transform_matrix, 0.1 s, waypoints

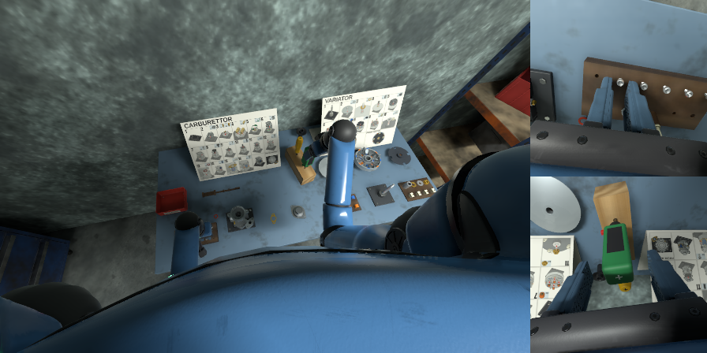R 506 -302 239, 31 7 -95, -21 98 0, 70. L 310 202 43, -1 0 -100, -1 100 0, 19. Base. Camera 92 -12 931, 45 -9 -89, -20 -98 0
right matrix: -0.925 -0.215 0.315 0.506 -0.204 0.977 0.067 -0.302 -0.322 -0.002 -0.947 0.239; gripper: 0.070
left matrix: -1.000 -0.011 -0.005 0.310 -0.011 1.000 0.003 0.202 0.005 0.003 -1.000 0.043; gripper: 0.019
base: 0.000 0.000 0.000

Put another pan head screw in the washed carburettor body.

right matrix: -0.925 -0.216 0.314 0.505 -0.206 0.976 0.065 -0.301 -0.320 -0.004 -0.947 0.239
left matrix: -1.000 -0.011 -0.004 0.310 -0.011 1.000 0.008 0.202 0.004 0.008 -1.000 0.038
base: 0.000 0.000 0.001
